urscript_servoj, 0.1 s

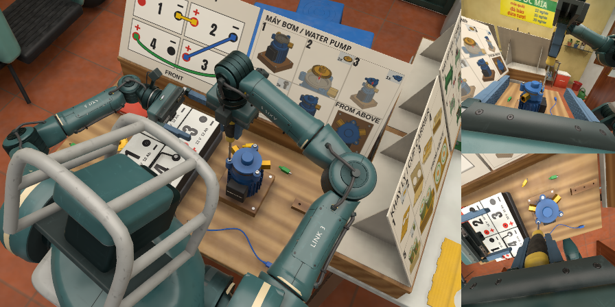R joints 103 10 -83 85 -78 100 -96, 437 19 311, 2 0 -100, -11 -99 0, 29. L joints 39 50 -43 92 -32 63 -86, 466 128 244, 0 -100 0, -100 0 0, 110. Torso joints 353. Base. Camera -98 -231 1163, 48 22 -85, 47 -88 3
servoj([1.8016, 0.1765, -1.4481, 1.4895, -1.3683, 1.7442, -1.6827]) # right
rq_move(188) # right
servoj([0.6740, 0.8784, -0.7487, 1.6032, -0.5553, 1.0922, -1.4971]) # left
rq_move(0) # left
set_torso([0.353])
set_base([0.000, 0.000, 0.0000])

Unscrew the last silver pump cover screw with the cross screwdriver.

servoj([1.7804, 0.1763, -1.4361, 1.4901, -1.3846, 1.7520, -1.9464]) # right
rq_move(255) # right
servoj([0.6750, 0.8776, -0.7489, 1.6015, -0.5553, 1.0931, -1.4965]) # left
set_base([0.000, 0.000, 0.0001])
